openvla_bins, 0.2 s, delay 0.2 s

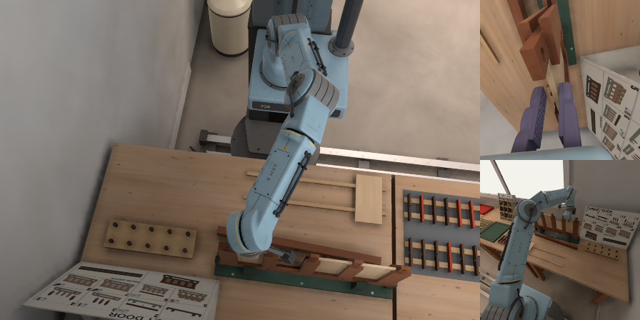R 25 221 1044, 2 41 91, -13 91 -40, 16. Base. Camera 1287, -2 -41 -91

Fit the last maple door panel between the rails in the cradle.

128 129 127 128 128 128 57 128 128 128
